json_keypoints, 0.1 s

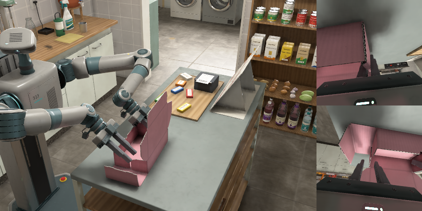R 658 -117 86, 74 7 -67, -7 100 3, 39. L 685 131 34, 77 3 -64, -4 100 0, 9. Base. Camera 1211 -1043 992, -35 77 -52, 91 41 -1
{"right": {"points": [568.5, -126.1, 165.9, 659.6, -146.9, 84.9, 655.5, -87.6, 86.9]}, "left": {"points": [593.0, 127.4, 110.9, 684.6, 145.4, 34.2, 685.8, 116.6, 34.3]}, "base": [0.0, 0.0, 0.000]}

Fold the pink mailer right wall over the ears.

{"right": {"points": [590.1, -147.5, 216.1, 651.1, -154.6, 108.8, 645.0, -96.1, 118.0]}, "left": {"points": [594.1, 127.7, 107.9, 685.2, 146.1, 30.6, 686.5, 117.6, 30.7]}}
